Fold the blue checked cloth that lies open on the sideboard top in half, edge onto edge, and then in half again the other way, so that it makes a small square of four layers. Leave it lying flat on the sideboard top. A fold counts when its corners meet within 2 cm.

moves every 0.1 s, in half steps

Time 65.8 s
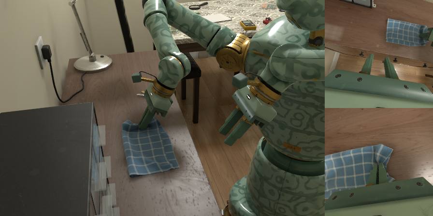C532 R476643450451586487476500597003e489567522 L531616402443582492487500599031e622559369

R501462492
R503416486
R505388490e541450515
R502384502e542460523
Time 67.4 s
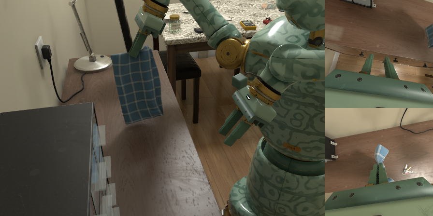C532 R473587462452587489476500597003e510553539 L530616402443582492487500599031e622559369

hold
hold
hold
hold
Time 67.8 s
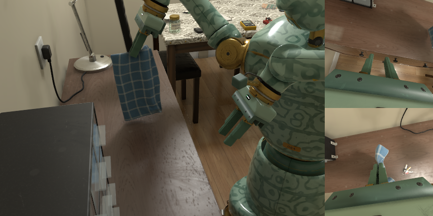C532 R473587462452587489476500597003e510553539 L530616402443582492487500599031e622559369

hold
hold
hold
hold
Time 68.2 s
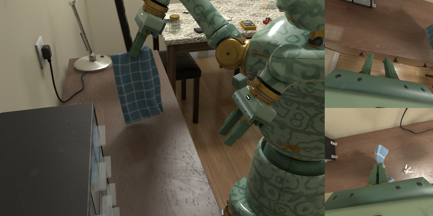C532 R473587462452587489476500597003e510553539 L530616402443582492487500599031e622559369

hold
hold
hold
hold
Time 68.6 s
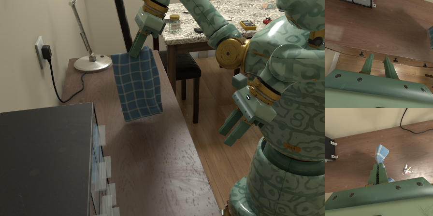C532 R473587462452587489476500597003e510553539 L530616402443582492487500599031e622559369

hold
hold
hold
hold
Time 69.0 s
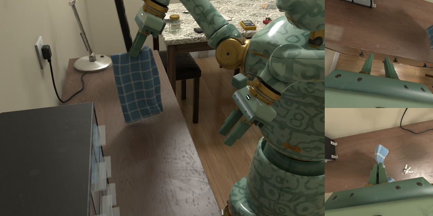C532 R473587462452587489476500597003e510553539 L530616402443582492487500599031e622559369

hold
hold
hold
hold
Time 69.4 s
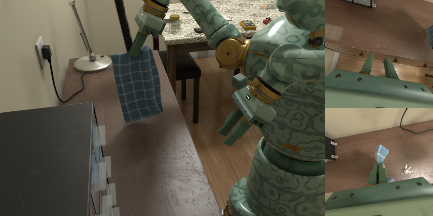C532 R473587462452587489476500597003e510553539 L530616402443582492487500599031e622559369

hold
hold
hold
hold
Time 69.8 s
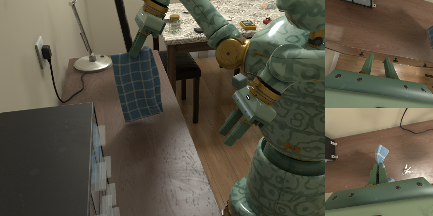C532 R473587462452587489476500597003e510553539 L530616402443582492487500599031e622559369

hold
hold
hold
hold
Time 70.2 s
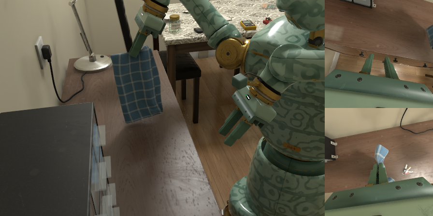C532 R473587462452587489476500597003e510553539 L530616402443582492487500599031e622559369

hold
hold
hold
hold
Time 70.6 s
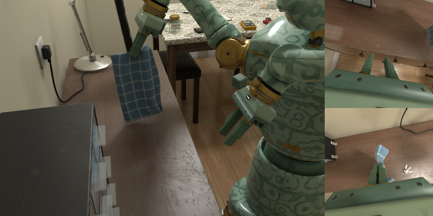C532 R473587462452587489476500597003e510553539 L530616402443582492487500599031e622559369

hold
hold
hold
hold
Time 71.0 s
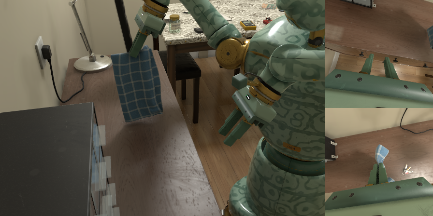C532 R473587462452587489476500597003e510553539 L530616402443582492487500599031e622559369

hold
R507514482498498506500
R511532461497498512500
R515538447497500512500
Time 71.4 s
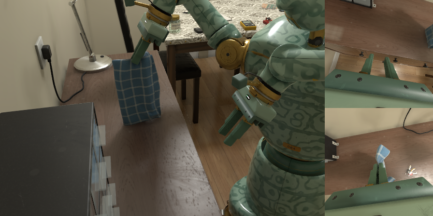C532 R474592457447584488476499597003e509552536 L530616402443582492487500599031e622559369

R516536441497500508500
R518534435496498504500
R520532433e486478435
R519528431e475488429
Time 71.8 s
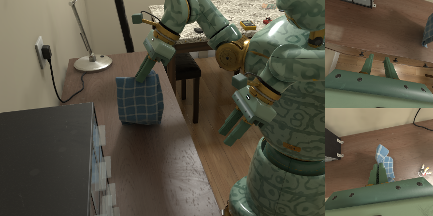C532 R478599443445582487476499597003e507546524 L530616402443582492487500599031e622559369

R519526429e467500426
R517528429e465508424
R517532431e467514424
R518538437e465520426
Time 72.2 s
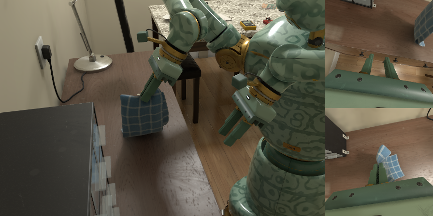C532 R481606428445582487476499597003e501546507 L530616402443582492487500599031e622559369

R516546443e463530430
R514552445e465536432
R513556447e467540432
R513556447e469544432
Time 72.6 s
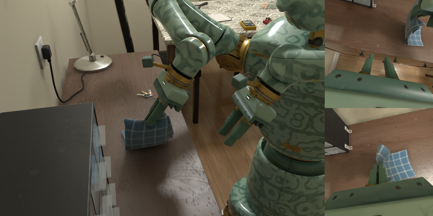C532 R484617416445582487476499597003e494553492 L530616402443582492487500599031e622559369

R513552453e472546440
R508534471e482534465
Re493514488
hold
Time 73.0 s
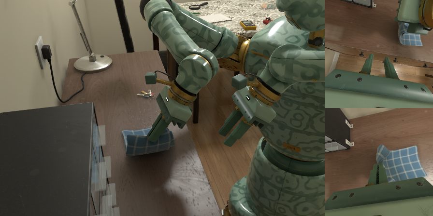C532 R485623411445582486475500597003e490559484 L530616402443582492487500599031e622560369

hold
hold
hold
hold
hold
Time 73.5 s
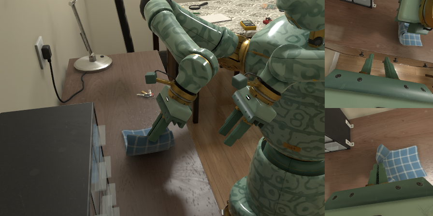C532 R485623411445582486475500597003e490559484 L530616402443582492487500599031e622559369

R498502526
R491506553500502500500
R490510563502502496500e482518557
R492514561504502494500
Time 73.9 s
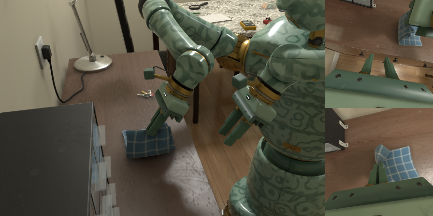C532 R484624420446583486476500597003e488561493 L530616402443582492487500599031e622560369

R492518559503500492500
R492516559501500492500
R494518557502502494500
R493518551502502496500
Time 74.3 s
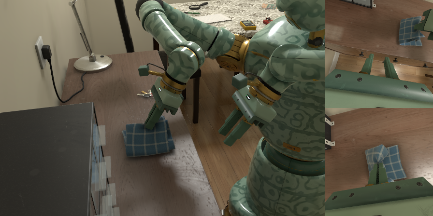C532 R482628432450586487476501597003e485567505 L530616402443582492487500599031e622560369

R496512530502500498500
hold
hold
hold
